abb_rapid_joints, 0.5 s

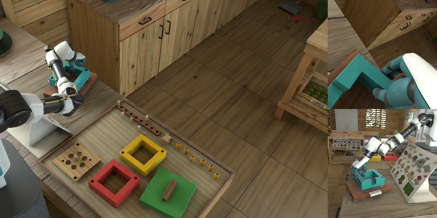R joints 18 49 71 20 -70 44, 445 -662 89, -4 1 -100, 56 -83 -3, 19, tips 18 39 125, 22 74 128, 3 72 129, -10 40 66, -21 39 60. Torso joints 459. Base. Camera -821 17 1288, 46 -52 -72, -67 -73 10
MoveAbsJ [18.4,48.7,70.7,20.2,-69.6,44.4], vmax, fine, tool0;
g_MoveTo 19.1;
Set_thumb [18.1,38.9,124.9];
Set_index [22.3,73.7,128.2];
Set_middle [3.0,72.2,129.2];
Set_ring [-10.0,40.2,66.0];
Set_little [-21.1,38.7,59.8];
Set_torso [458.7];
Set_base [0.0,0.0,0.0];

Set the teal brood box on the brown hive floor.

MoveAbsJ [20.4,46.8,66.8,19.0,-68.1,42.5], vmax, fine, tool0;
g_MoveTo 4.2;
Set_thumb [18.5,66.5,112.4];
Set_index [21.7,59.9,125.9];
Set_middle [3.9,58.2,125.2];
Set_ring [-10.1,40.0,65.8];
Set_little [-21.2,39.2,59.6];
